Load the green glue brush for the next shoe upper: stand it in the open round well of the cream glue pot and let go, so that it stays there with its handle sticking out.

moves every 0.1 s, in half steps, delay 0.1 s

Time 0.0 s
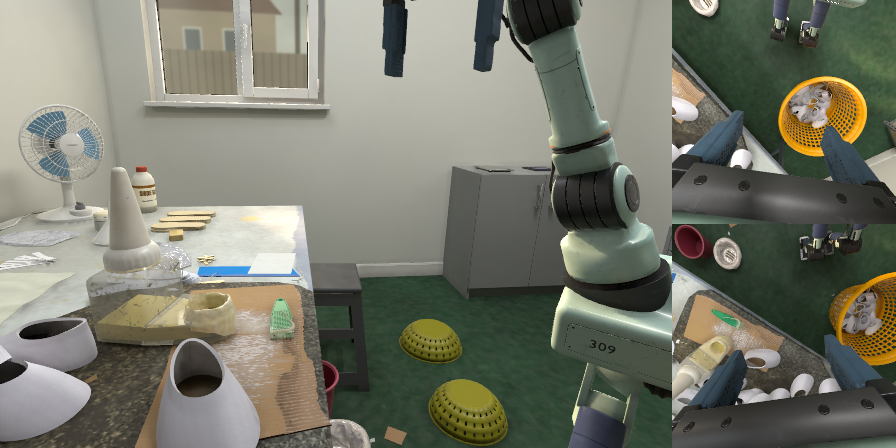C516 R528485359500600500579500438094e578455407 L584479311500600500579500438094e645458330

hold
R494504506500498500500
R484510517498496501497
R472520532496492501500
R460528541494490502497
R451538553494486502500
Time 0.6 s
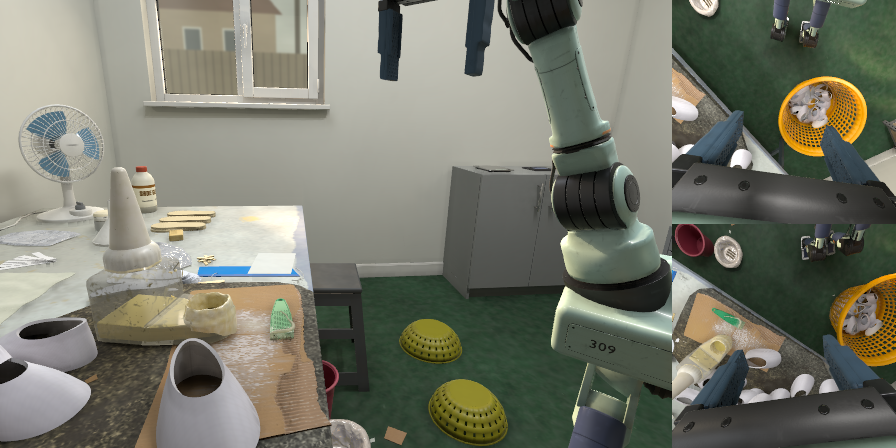C516 R526487361500600499580500440091e579454408 L584479311500600500579500438094e645458330

R440548558494484502497
R434554564492482502500
R426556567492480502496
R426558571490478503500
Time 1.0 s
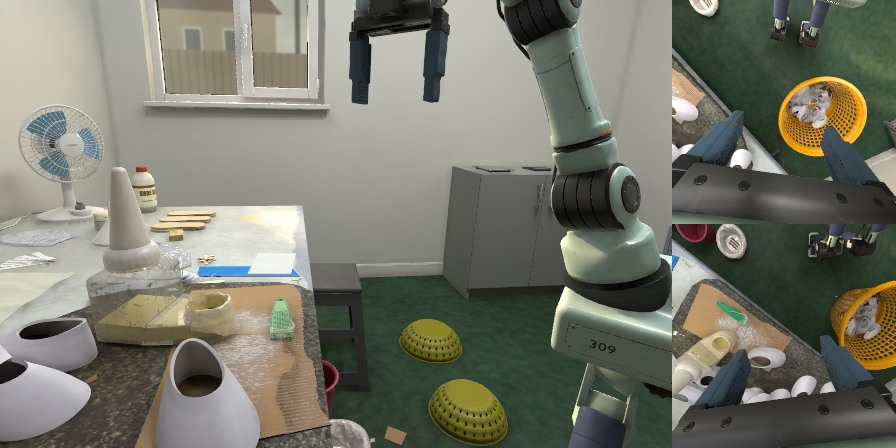C516 R517494370499600495585498447085e579454410 L584479311500600500579500438094e645458330

R424562574490476503497
R427568575489476504500
R431574574489474504496
R434578571489472504500
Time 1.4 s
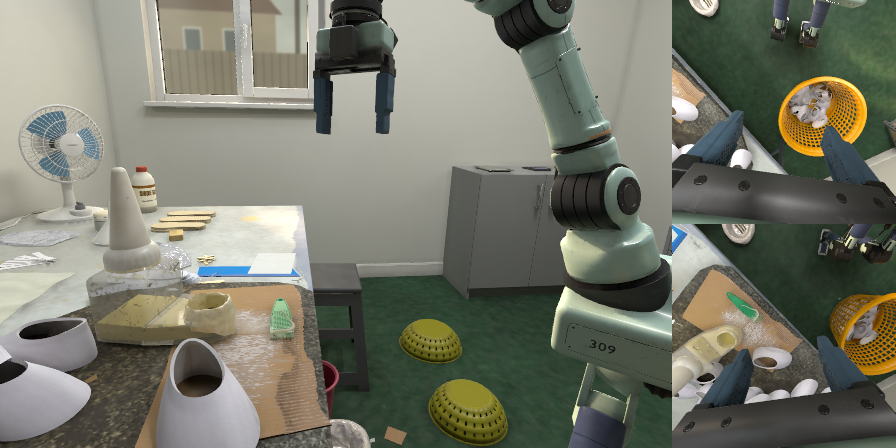C516 R504504382499599490591496459078e576456410 L584479311500600500579500438094e645458330

R435580568489472504496
R438582563489472504500
R442584558489472505496
R449588551489472505500
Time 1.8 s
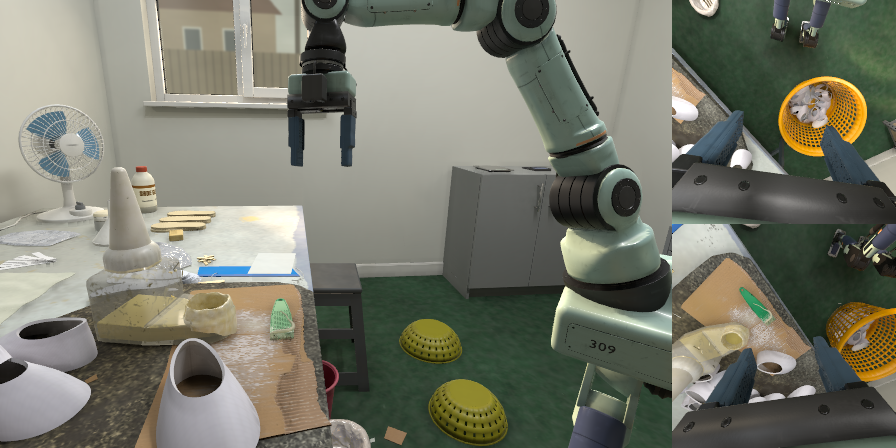C516 R493517394500598483597495474070e568460409 L584479311500600500579500438094e646458330

R456588547489472504496
R460586541489474504500
R463584535489474504497
R466578527490476503500
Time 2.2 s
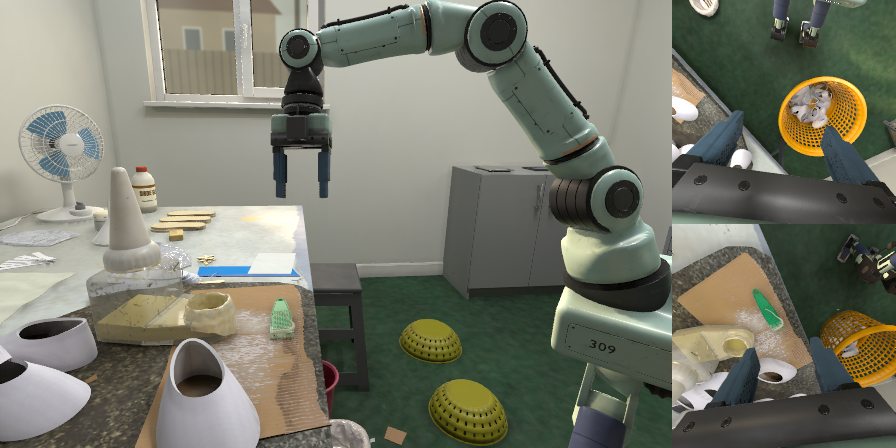C516 R485532402502597476599496490062e559467410 L584479311500600500579500438094e646458330

R469572522490476503497
R474566516490478503500
R479562513490480503500
R484558509492482502500
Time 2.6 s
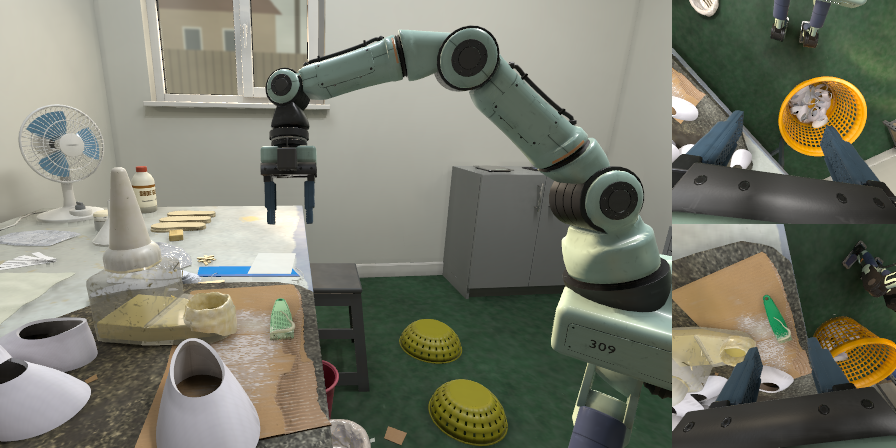C516 R480544406504596471600497505056e551475411 L584479311500600500579500438094e645458330

R487552506492484502500
R490546503494486502500
R493538504497488503497
R495526504
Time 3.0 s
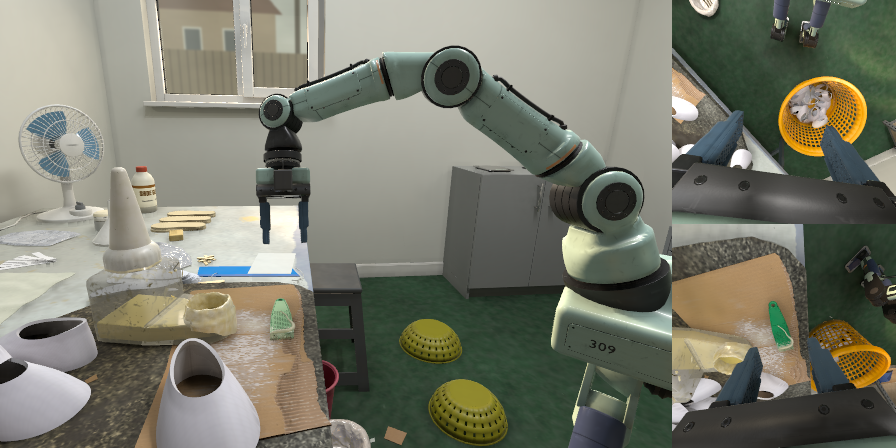C516 R478553407506594467599499515056e546481413 L584479311500600500579500438094e645458330

R499514503498496501500
hold
R500502500
hold
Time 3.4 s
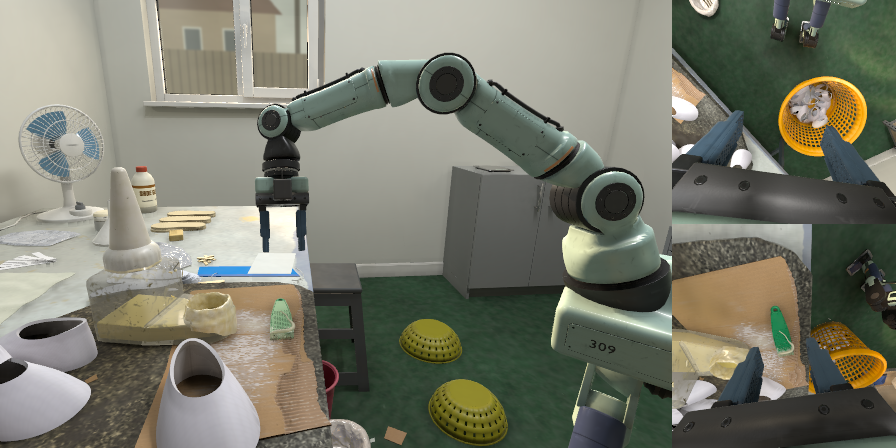C516 R477557407506594466598500518053e545483413 L584479311500600500579500438094e645458330

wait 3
R499508498
R500518494503500501500
R499530490504500501500
R498538488504500501497
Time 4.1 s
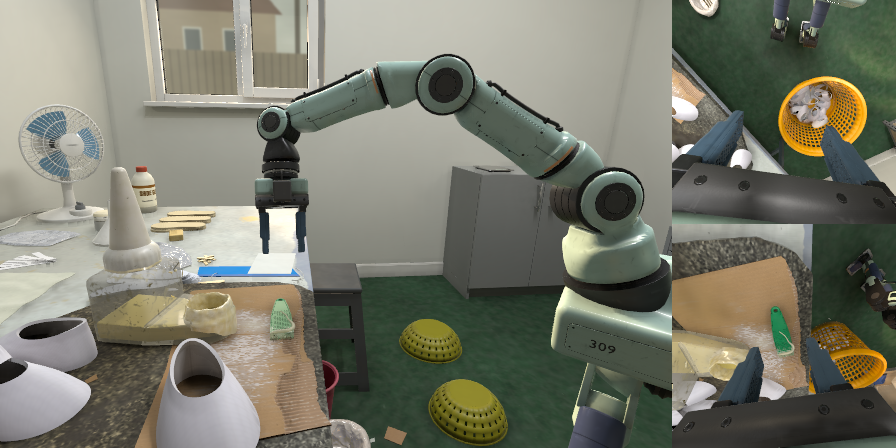C516 R477558407506594466598500518053e545484413 L584479311500600500579500438094e645458330

R498546486504500501500
R497550484507500502500
R499552484507502502500
R499554484507502502497
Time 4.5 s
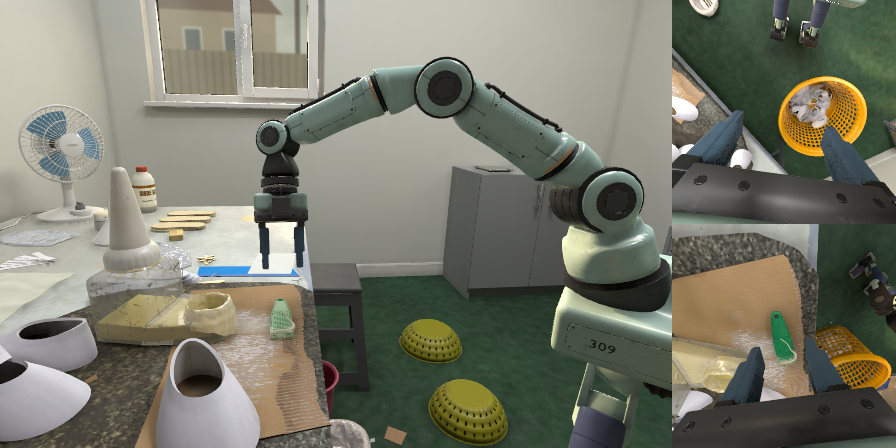C516 R477565405506595469598500518050e543485412 L584479311500600500579500438094e645458330

R499552484506502500500
R499546484506500500500
R498538488504500501500
R500530492504500501500
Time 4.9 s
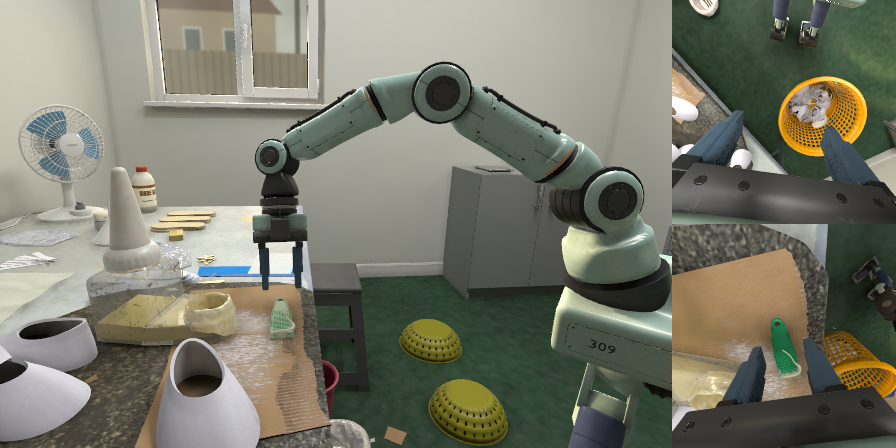C516 R477573402505596473599500517047e542487410 L584479311500600500579500438094e645458330

R499520496503500501500
hold
hold
hold
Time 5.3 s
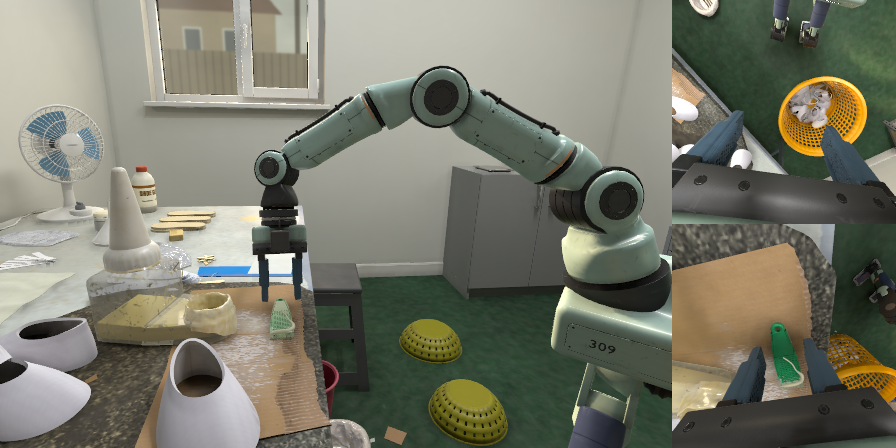C516 R476577401505597474598500517047e541489409 L584479311500600500579500438094e645458330

hold
R500502500
R499506498
R499510498
R499514496
R499514496
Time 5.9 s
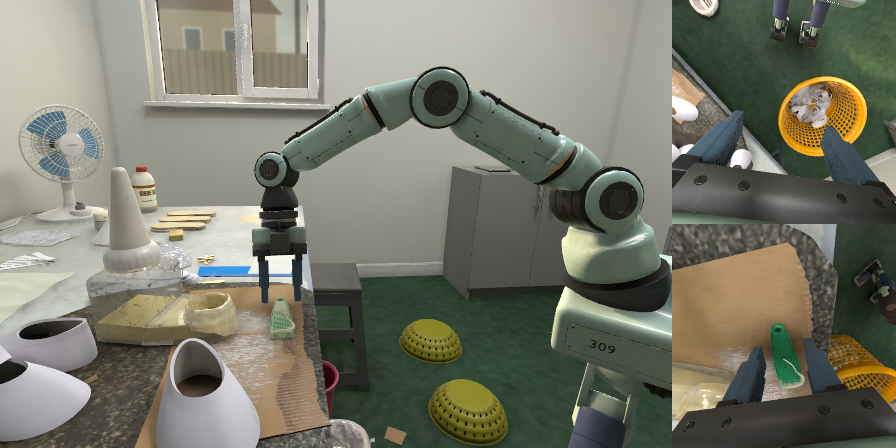C516 R476578401505597474599500517047e541489409 L584479311500600500579500438094e645458330

R499512496
R499508496
hold
hold
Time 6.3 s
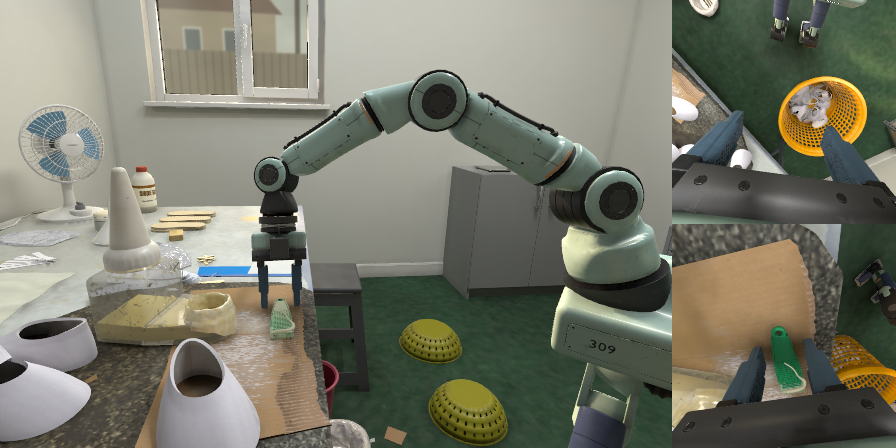C516 R476580400505597474598500517047e540490408 L584479311500600500579500438094e645458330

hold
R501502502500500500486
R501504502500500500460
R501504502500500500466
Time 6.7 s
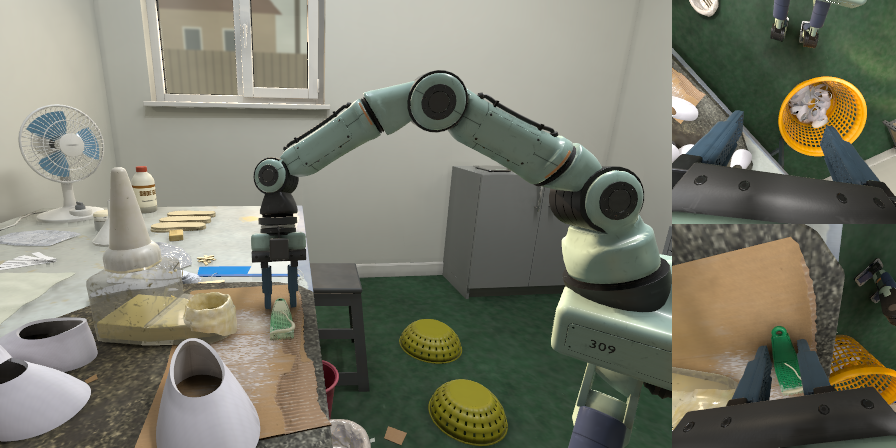C516 R476580400505597474598500517025e540490408 L584479311500600500579500438094e645458330

hold
hold
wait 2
R503502495
R505492496500500500520
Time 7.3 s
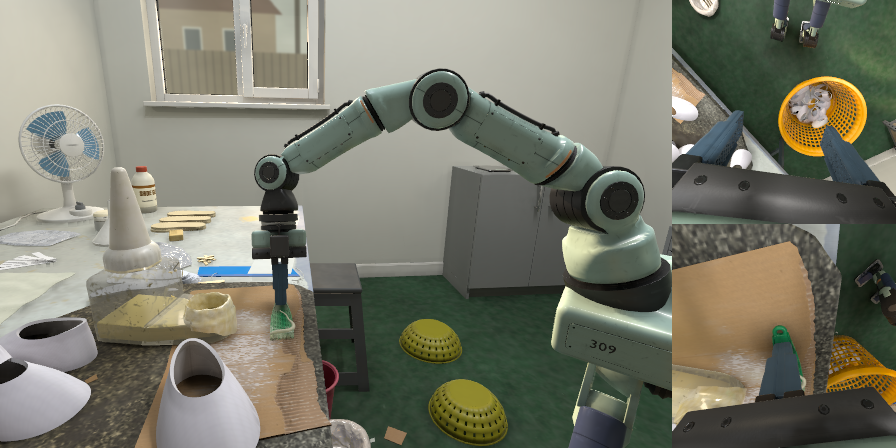C516 R476579401504597475599500517000e540490408 L585479311500600500579500438094e645458330

R505488494502500499500
R503486497507500502523
R501488497513500502500
R501494496520500504511
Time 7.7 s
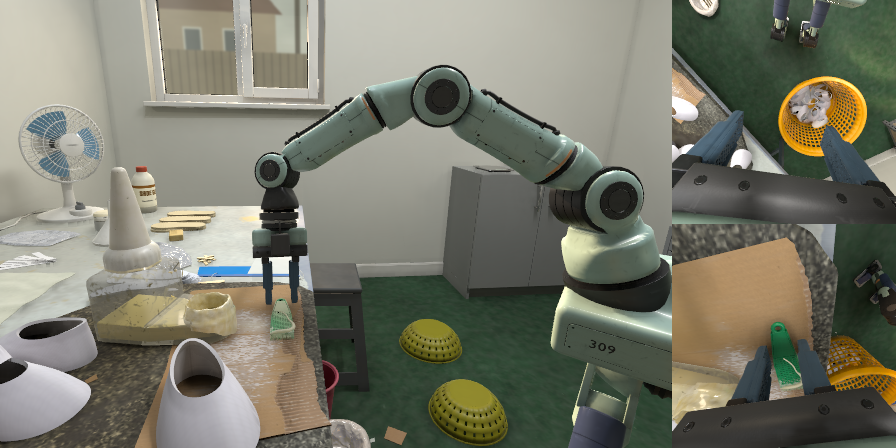C516 R477578400504597476598500517038e541488408 L584479311500600500579500438094e645458330

R498500494526500504500
R500504492529500506500
R498506494528500504500
R499508496525500505500
